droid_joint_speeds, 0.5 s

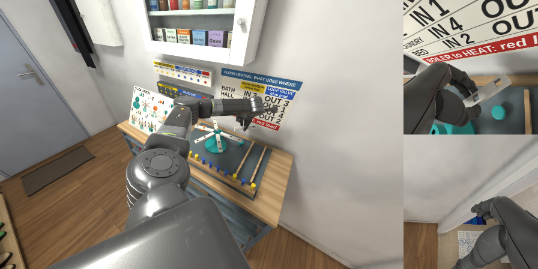R joints 126 23 -75 56 -99 101 -148, 540 -176 609, -1 0 -100, 100 0 -1, 96, tips 15 -12 123, 21 106 124, 4 106 125, -13 107 122, -28 104 102. L joints 73 64 -78 79 46 -79 84, 524 544 151, 1 0 -100, -43 -90 0, 15, tips 15 -32 125, 24 -62 125, 6 -61 126, -10 -41 58, -21 -41 53. Torso joints 396. Base. Head 65 40. Camera 28 79 637, 32 69 -65, 90 -43 0

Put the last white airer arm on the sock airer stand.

[0.00, 0.00, 0.00, 0.00, 0.00, 0.00, 0.00, 0.00, 0.000, 0.000, 0.000, 0.000, 0.000, 0.000, 0.000, 0.000, 0.000, 0.000, 0.000, 0.000, 0.000, 0.000, 0.000, -0.06, 0.12, 0.07, -0.08, 0.05, -0.43, 0.57, 1.00, 0.000, 0.000, 0.000, 0.000, 0.000, 0.000, 0.000, 0.000, 0.000, -0.001, -0.002, -0.002, -0.001, -0.002, -0.004, 0.000, 0.000, 0.000, 0.000, 0.00, 0.00]
